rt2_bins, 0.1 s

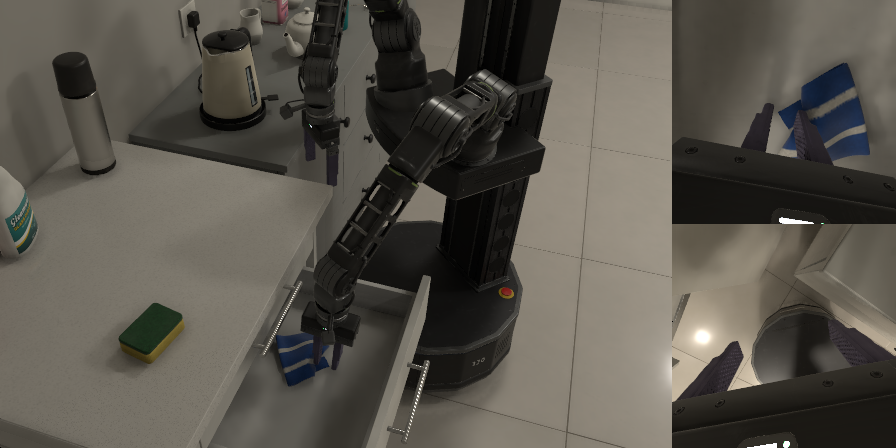R 391 22 828, 0 0 -100, 0 -100 0, 110. L 572 424 646, 5 -6 -100, 70 -71 8, 28. Camera 963 1243 1807, -34 -68 -65, -89 45 0

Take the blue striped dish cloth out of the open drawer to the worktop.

0 128 128 128 128 128 128 0 128 128 126 128 128 128 189
